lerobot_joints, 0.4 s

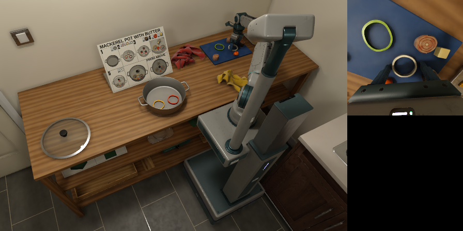R joints 49 70 43 56 -44 68 -42, 641 -355 32, 0 0 -100, 50 -87 0, 83. Torso joints 546. Base. Camera -474 727 1207, 51 -28 -81, -44 -90 3
{"j1.pos": 49.3, "j2.pos": 70.1, "j3.pos": 43.1, "j4.pos": 55.5, "j5.pos": -43.7, "j6.pos": 68.1, "j7.pos": -41.9, "grip.pos": 76, "t1.pos": 546.5, "forward.pos": 0.0, "left.pos": 0.0, "turn_left.pos": 0.0}

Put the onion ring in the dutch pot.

{"j1.pos": 49.3, "j2.pos": 70.6, "j3.pos": 42.8, "j4.pos": 55.6, "j5.pos": -43.9, "j6.pos": 67.4, "j7.pos": -41.9, "grip.pos": 73, "t1.pos": 546.5, "forward.pos": 0.0, "left.pos": 0.0, "turn_left.pos": 0.0}
